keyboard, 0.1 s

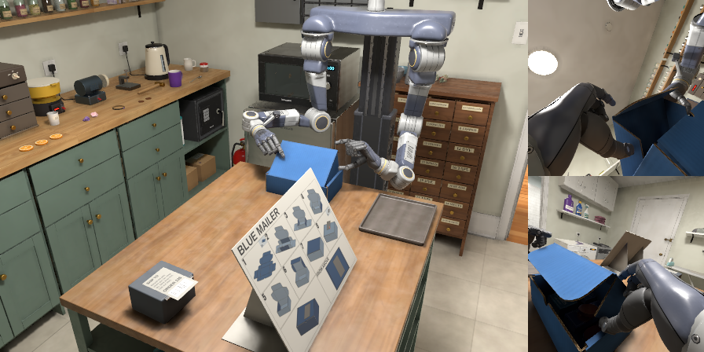R 55 694 1544, 52 70 -49, 0 -57 -82, 47, tips 16 6 124, 15 92 125, 6 44 75, -10 41 66, -21 39 59. L 259 663 1481, -99 10 -12, 13 93 -34, 51, tips 16 -2 125, 15 -92 126, 7 -43 74, -10 -41 66, -21 -39 60. Base. Camera 1685, -1 45 89, 100 2 0

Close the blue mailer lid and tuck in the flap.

R> f1 i1 z14 thumb -1 -2 0 L> f1 w8 i3 q2 l2
